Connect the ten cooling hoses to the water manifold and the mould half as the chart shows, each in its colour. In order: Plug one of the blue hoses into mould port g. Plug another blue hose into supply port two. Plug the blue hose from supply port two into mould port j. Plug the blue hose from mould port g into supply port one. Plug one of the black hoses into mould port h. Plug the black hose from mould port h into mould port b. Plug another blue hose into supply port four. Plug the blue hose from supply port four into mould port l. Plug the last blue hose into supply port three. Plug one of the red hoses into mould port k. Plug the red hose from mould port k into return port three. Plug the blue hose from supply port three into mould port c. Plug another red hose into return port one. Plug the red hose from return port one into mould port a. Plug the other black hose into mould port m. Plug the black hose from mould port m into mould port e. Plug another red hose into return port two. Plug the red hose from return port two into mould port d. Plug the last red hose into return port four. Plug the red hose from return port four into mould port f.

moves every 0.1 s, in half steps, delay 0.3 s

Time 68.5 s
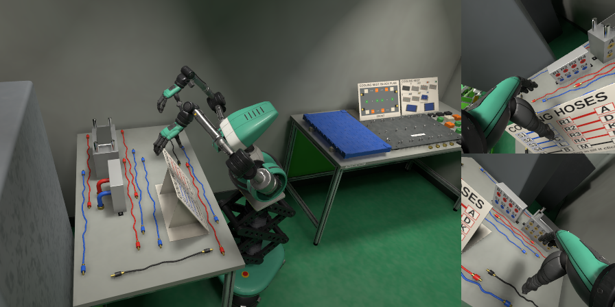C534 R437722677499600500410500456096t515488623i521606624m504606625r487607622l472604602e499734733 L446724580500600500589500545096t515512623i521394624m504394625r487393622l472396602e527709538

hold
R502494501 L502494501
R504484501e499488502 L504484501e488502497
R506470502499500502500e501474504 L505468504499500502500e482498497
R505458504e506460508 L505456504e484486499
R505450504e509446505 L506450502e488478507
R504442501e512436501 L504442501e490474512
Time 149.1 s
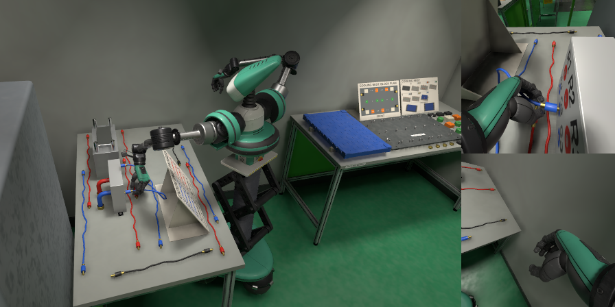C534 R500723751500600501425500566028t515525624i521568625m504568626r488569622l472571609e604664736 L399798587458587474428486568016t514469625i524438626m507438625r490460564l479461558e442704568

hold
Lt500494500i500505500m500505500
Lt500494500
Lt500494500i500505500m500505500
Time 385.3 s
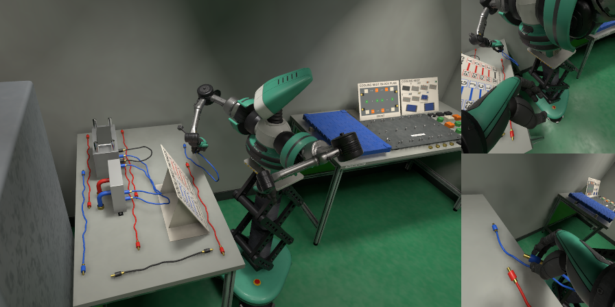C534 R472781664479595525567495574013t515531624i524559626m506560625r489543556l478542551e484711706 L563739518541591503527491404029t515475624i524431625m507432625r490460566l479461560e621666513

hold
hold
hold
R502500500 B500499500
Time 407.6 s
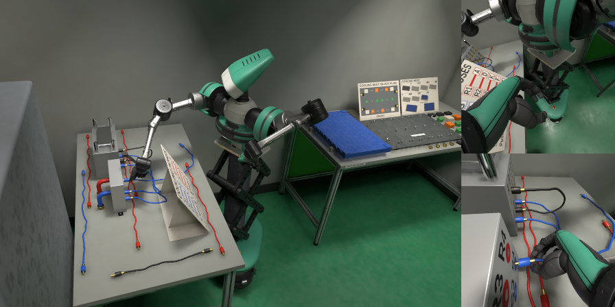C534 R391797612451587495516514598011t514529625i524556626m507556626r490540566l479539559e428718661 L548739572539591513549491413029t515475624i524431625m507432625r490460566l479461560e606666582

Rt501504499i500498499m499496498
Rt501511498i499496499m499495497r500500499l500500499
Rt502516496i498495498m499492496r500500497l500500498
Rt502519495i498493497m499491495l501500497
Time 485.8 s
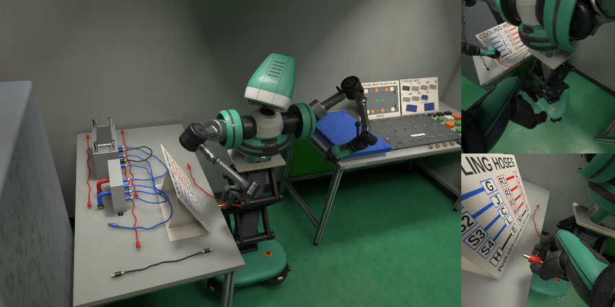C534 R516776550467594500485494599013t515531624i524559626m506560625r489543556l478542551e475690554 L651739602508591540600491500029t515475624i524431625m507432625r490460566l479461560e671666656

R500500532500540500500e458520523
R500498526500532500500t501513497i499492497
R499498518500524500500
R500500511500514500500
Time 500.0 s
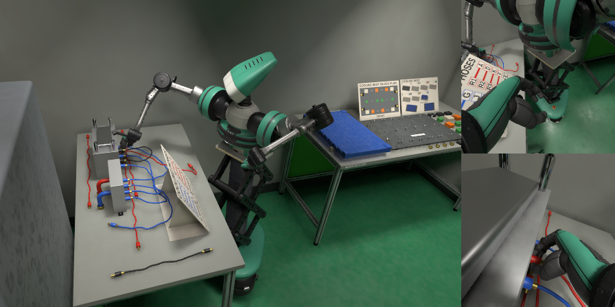C534 R363796675464593495478497598016t514529624i525559625m508561625r489543556l478542551e423695701 L551739560539591513549491414029t515475624i524431625m507432625r490460566l479461560e609666570

R517502506487530508500t501497500i500506500m499504500r500498503l500499501
R517504506486530510500i500505500r500498507l501498505
R515504506486528510500t501500500r500499505l501498504
R513502506491522509500t501502500r500500503l501499506
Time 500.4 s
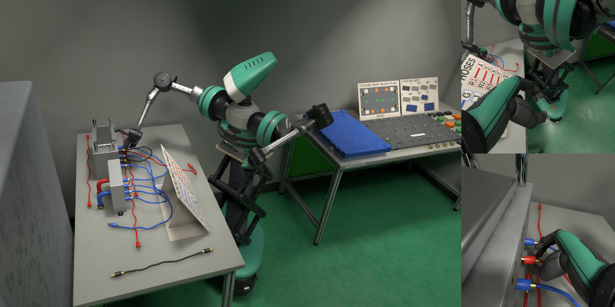C534 R366796677458590494499506600023t514526624i524563625m507566625r490542556l478542551e423696704 L551739561539591513549491413029t515475624i524431625m507432625r490460566l479461560e609666570

R510500503493516507500r500500502
R506500501497510504500l500500504
Rr500500502l500500502
R500500500500500500500r500500502
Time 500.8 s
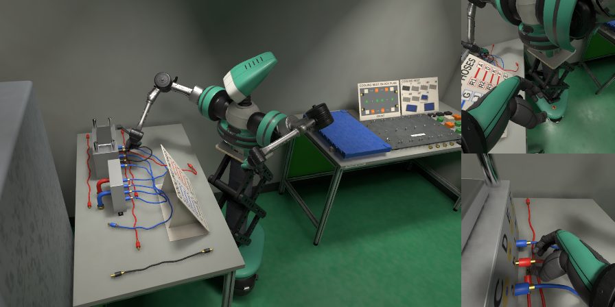C534 R369797678451587495514514598024t515527624i524566625m507566625r490541562l479539557e423697705 L551739561539591513549491413029t515475624i524431625m507432625r490460566l479461560e609666570

hold
Rr500500502
Rt500503500i500497500m500497500
Rt500505500i500495500m500495500
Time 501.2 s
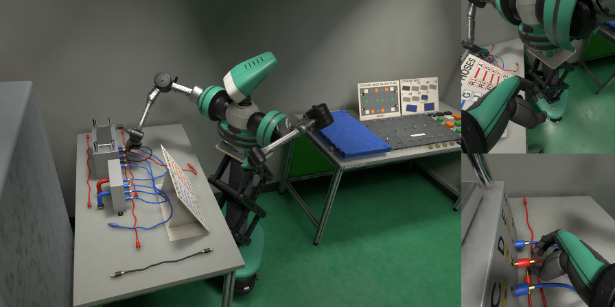C534 R369797678450587496516514598024t515528624i524566625m507566625r490541565l478539559e423697705 L551739560539591513549491413029t515475624i524431625m507432625r490460566l479461560e609666570

Rt500505500i500495500m500495500
Rt500499500i500494500m500495500
Rt500498500i500494500m500495500
Ri500494500m500495500
Ri500494500m500494500
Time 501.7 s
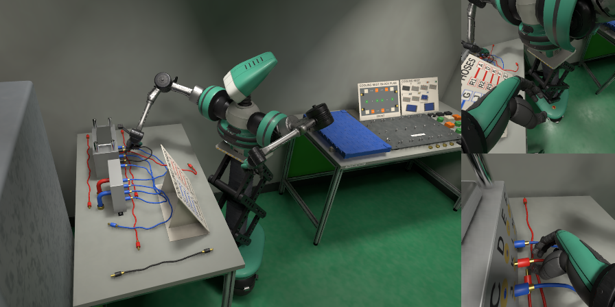C534 R369797678450587496516514598016t515531625i524561626m507562625r490541566l478539559e423697705 L551739560539591513549491413029t515475624i524431625m507432625r490460566l479461560e609666570

Ri500494500m500494500
Ri500494500m499494500
Ri499493498m499493499
Rm500493499
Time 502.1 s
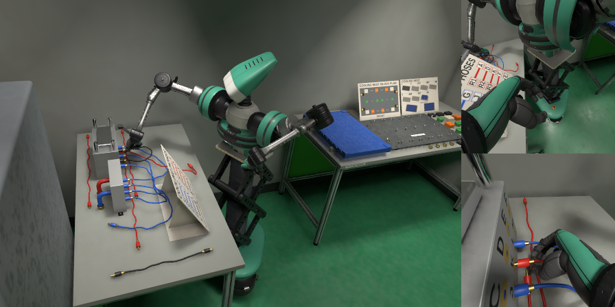C534 R369797678450587496516514598012t515528625i524554626m507556626r490541566l478539559e423697705 L551739561539591513549491413029t515475624i524431625m507432625r490460566l479461560e609666570

Rt501508499m500496498
Rt501513497i500499499m499495497r500500498l501500498
Rt501514497r500500497
Rl501500497
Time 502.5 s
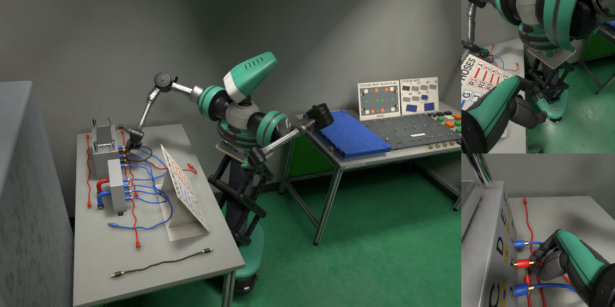C534 R369797678450587496516514598006t514526625i523545624m507551626r490541566l478539559e423697705 L551739561539591513549491413029t515475624i524431625m507432625r490460566l479461560e609666570

Rr500500497
Rl500501498
Rr500501498
R498500500
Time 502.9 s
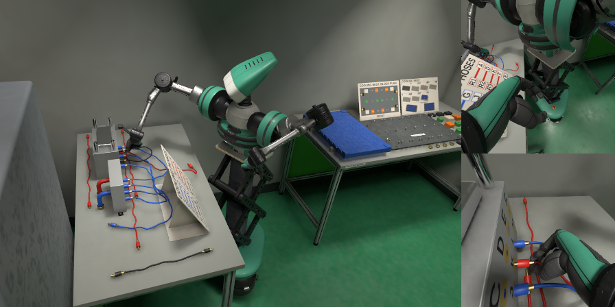C534 R369797678450587496516514598004t514528625i523544624m506551626r490541563l479539557e423697705 L551739560539591513549491413029t515475624i524431625m507432625r490460566l479461560e609666570

R492502497
R485502492
R481502489
R477504489
R475504489
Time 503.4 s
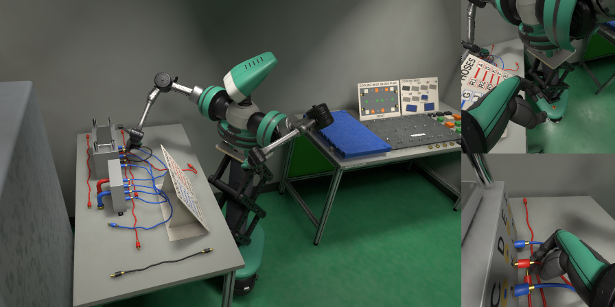C534 R369797678450587496516514598004t513529625i523544623m506552626r490541561l479540555e423697704 L551739561539591513549491413029t515475624i524431625m507432625r490460566l479461560e608666570

R475504489
R476502487
R476500485
R476498487
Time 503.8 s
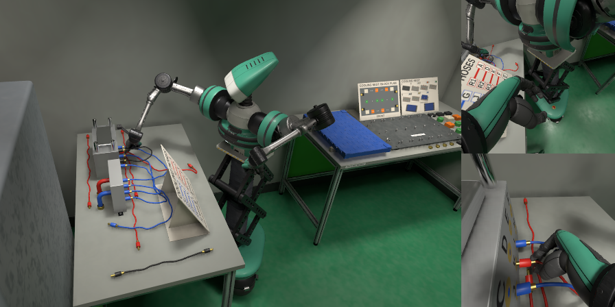C534 R368797677451587496516513598003t512531624i523545624m506553626r490541561l479540555e423697703 L552739561539591513549491413029t515475624i524431625m507432625r490460566l479461560e609666570

R475496491
R475498494
R475504494
hold
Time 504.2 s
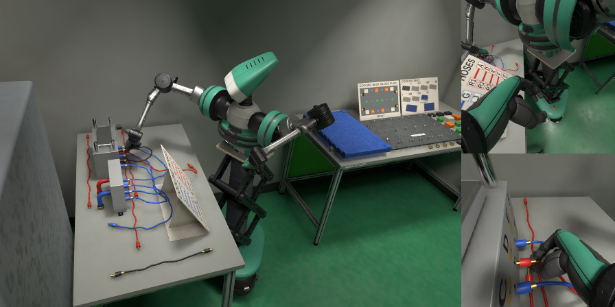C534 R368796677451587496516513598002t512532624i523546624m506553626r490541561l479540555e423697703 L552739561539591513549491413029t515475624i524431625m507432625r490460566l479461560e609666570

R479504489
hold
hold
hold
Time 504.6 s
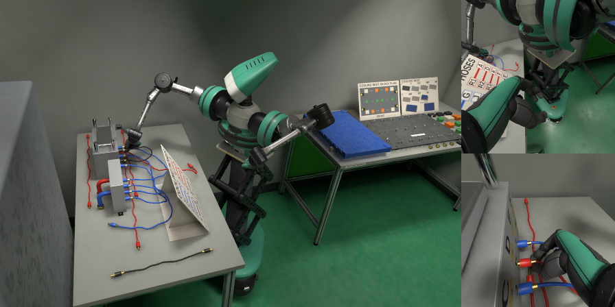C534 R368796677451587496516513598002t512532624i523545624m506553626r490541561l479540555e423697703 L552739561539591513549491414029t515475624i524431625m507432625r490460566l479461560e609666570

R482506496
R486508500
R482508498
R477510495
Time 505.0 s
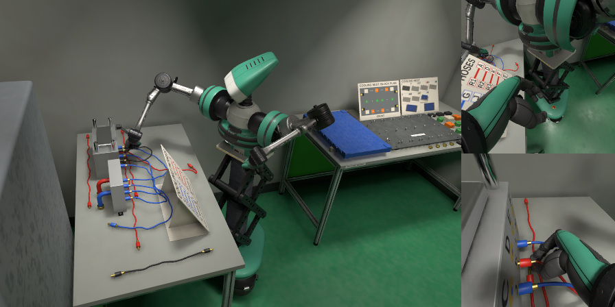C534 R368796677451587496516513598002t512532624i523545624m506553626r490541561l479540555e423697703 L552739561539591513549491413029t515475624i524431625m507432625r490460566l479461560e609666570

R477508493
R477506491
R477504493
R476502495
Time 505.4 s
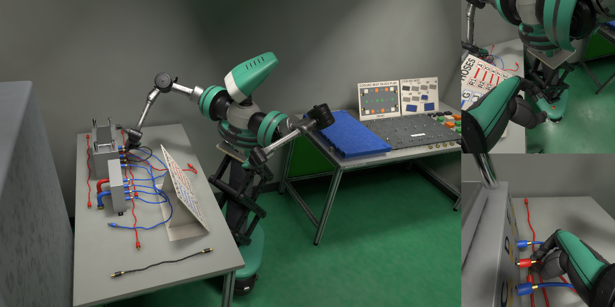C534 R368796677451587496516514598002t512531624i523545624m506553626r490541561l479540555e423697703 L552739561539591513549491413029t515475624i524431625m507432625r490460566l479461560e609666570

R476504497
R476504499
R476508499
R476512497
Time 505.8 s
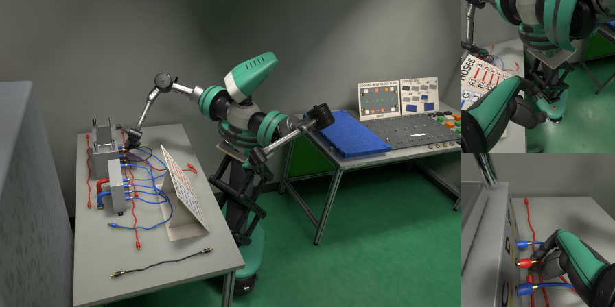C534 R367796677451587496516514598002t511531624i523545624m506553626r490541561l479540555e423697703 L552739561539591513549491413029t515475624i524431625m507432625r490460566l479461560e609666570

R479512491
R479510489
R480506487
R479502489
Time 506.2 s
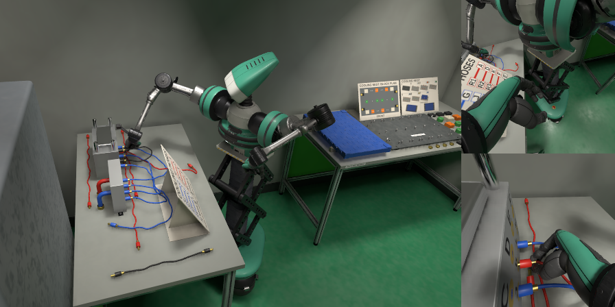C534 R367797677451587496516514598003t511531624i523544624m506553626r490541561l479540555e423697703 L552739561539591513549491413029t515475624i524431625m507432625r490460566l479461560e609666570

R479500493
R478500499
R476504501
R476508501
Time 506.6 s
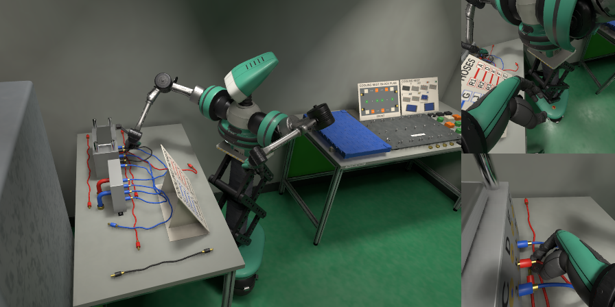C534 R367796677451587496516514598003t511531624i523545624m506553626r490541561l479540555e423697703 L552739561539591513549491413029t515475624i524431625m507432625r490460566l479461560e608666570

R478508495
R479508491
hold
R481506491
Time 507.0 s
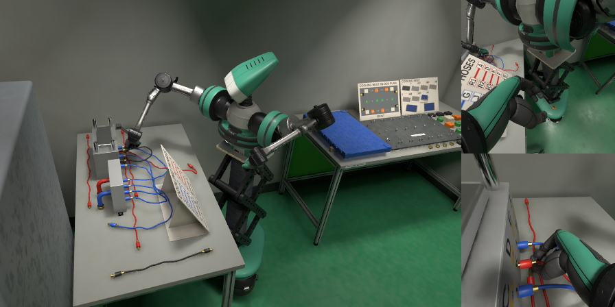C534 R367796678451587496516514598003t510531624i523544623m506553626r490541561l479540555e423697704 L552739561539591513549491414029t515475624i524431625m507432625r490460566l479461560e609666570

hold
hold
R497508494m500492497
R511510495t505508499i500502501m500495498e501504508
R510510497t504504499i501509502m501502498r500500502l500500502
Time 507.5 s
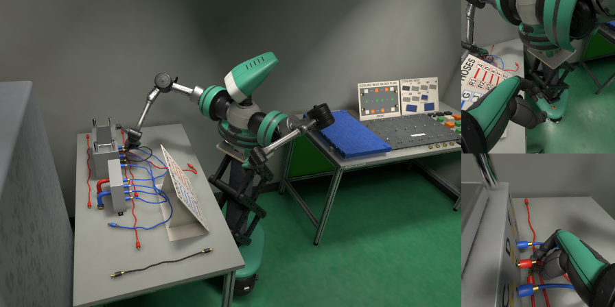C534 R367796678451587496516514598003t510531624i523544624m506553626r490541561l479540555e423697703 L552739561539591513549491413029t515475624i524431625m507432625r490460566l479461560e608666570

Rt503500500i501515502m500508498
Rt502499500i501515501m500508499r500500502
Ri500513498m500507499r500500502l500500502
Ri499507499m500503500r500500502
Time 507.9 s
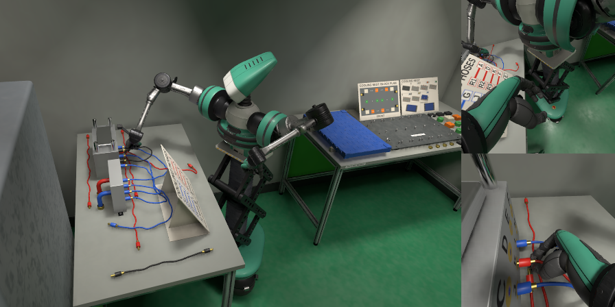C534 R368797677450587495516514598008t514531624i524553626m507557625r490541563l478540557e423697705 L551739561539591513549491414029t515475624i524431625m507432625r490460566l479461560e608666570

Ri499502500
Rr500499501l500499501
Rr500499501
Rt500505500i500495500m500496500l501499501
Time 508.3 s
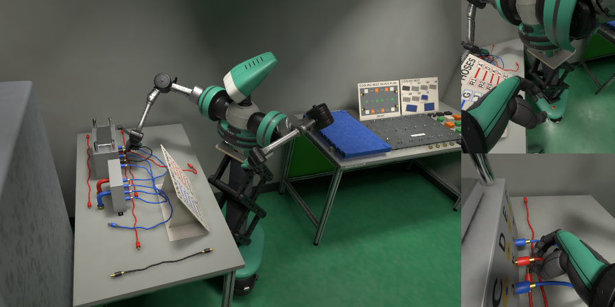C534 R369798677450587496516514598018t515530624i524564625m506564625r490541565l478540559e423698704 L551739560539591513549491414029t515475624i524431625m507432625r490460566l479461560e609666570

Ri500494500
Rt500505500i500494500m500495500
Rt500499500i500494500m500495501
Ri500494500m500495501
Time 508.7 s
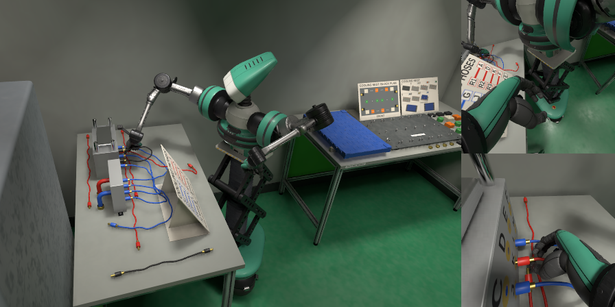C534 R369798677450587496516514598013t515533625i524560626m506561625r490540566l479539560e423698704 L551739560539591513549491413029t515475624i524431625m507432625r490460566l479461560e609666570

Ri500494500m500495500
Ri500493499m500493499
Ri500499499m500493499
Rm500494499
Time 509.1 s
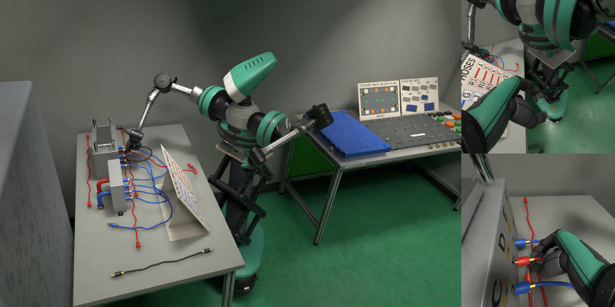C534 R369798677450587496516514598008t514531625i524554626m506555626r490540566l479539560e423698704 L551739561539591513549491413029t515475624i524431625m507432625r490460566l479461560e609666570

Rt501506499i499497499m500498499
Rt502511498i499493499m499497498r500500498l500500498
Rt502512497r500500497
Rt502510497l501500497
